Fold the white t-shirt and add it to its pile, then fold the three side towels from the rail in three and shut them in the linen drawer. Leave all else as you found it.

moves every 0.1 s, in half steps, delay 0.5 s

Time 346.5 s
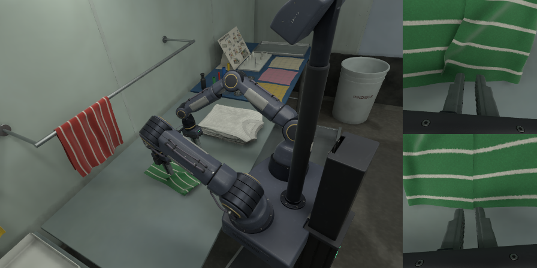C538 R467721503519597486424524560014e520622498 L433721460519597486576476440014e446619410

R504498496501500501532 L506496497501500501532
R517490478507500507500 L524490488507500507500
R536482457511500514500 L547482476511502514500
R549480441513502516500 L563480467513502516500
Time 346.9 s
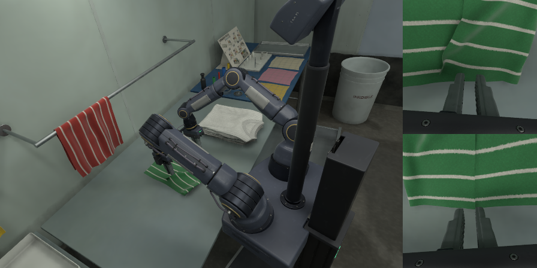C538 R468720503518597486424523560014e521619497 L434721460518597486577478440014e447616409

R553490443511502514500 L563488464511502514500
R551500447510500513500 L563498461510500513500
R553506448507500510500 L564504460507500510500
R551510452506500509500 L563508461507500507500
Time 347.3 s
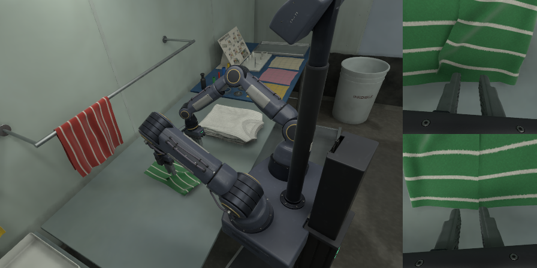C538 R470720501515598489423518561031e523617497 L437720458514598489577482439031e447614408

R546510461504500507500 L553510468506500506500
R534508472 L538508476
R520504480501500501500 L524504488501500501500
R510500490 L511500494
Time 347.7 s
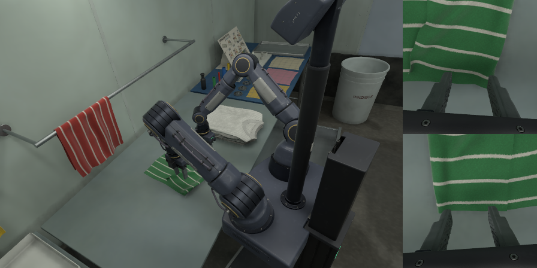C538 R480718489504600497422505562046e530603491 L449718451504600497578495438046e455601403

hold
hold
L501500499
hold
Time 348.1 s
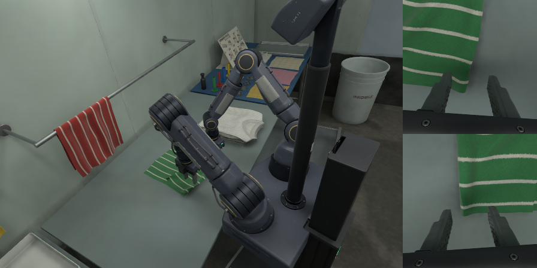C538 R489720482500600499422501563046e533597487 L459720445500600500578500437046e461595403

hold
R500500500
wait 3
R499506499 L497506500500502503500
R497514497501502501500 L493516501
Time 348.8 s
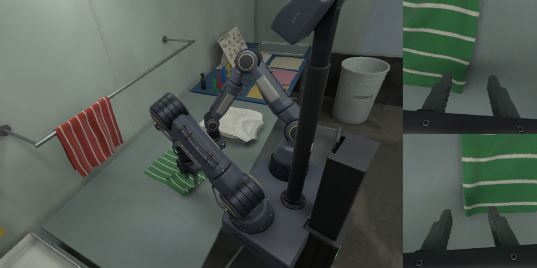C538 R489720481500600499422500563046e533596486 L460720445500600500578500437046e461595403

R493526496501504501500 L489526503500504500500
R492532494500506500500 L486534503500504500500
R489536497501506499500 L484538501500506500500
R489534497 L486536503
R490528496501504501500 L489530503500504500500
